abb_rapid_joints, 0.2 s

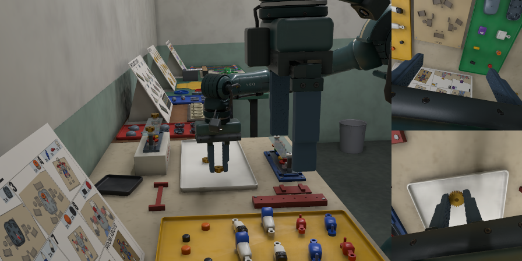R joints 62 44 -68 96 -109 94 -50, 480 -222 58, 0 0 -100, 99 12 0, 23. L joints -25 124 31 97 121 -88 23, 426 376 305, 0 0 -100, 0 100 0, 110. Torso joints 382. Base. Camera 514 790 429, 2 -97 -26, -100 -1 -4
T_ROB_R: MoveAbsJ [62.2,43.8,-67.8,95.6,-109.5,93.8,-49.7], vmax, fine, tool0;
T_ROB_R: g_MoveTo 23.2;
T_ROB_L: MoveAbsJ [-25.0,124.4,31.1,97.5,120.7,-87.5,23.4], vmax, fine, tool0;
T_ROB_L: g_MoveTo 110.0;
Set_torso [381.6];
Set_base [0.0,0.0,0.0];

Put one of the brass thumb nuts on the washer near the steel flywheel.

T_ROB_R: MoveAbsJ [65.2,44.4,-67.4,96.9,-106.8,96.4,-58.5], vmax, fine, tool0;
T_ROB_R: g_MoveTo 0.0;
Set_base [0.0,-0.2,0.0];
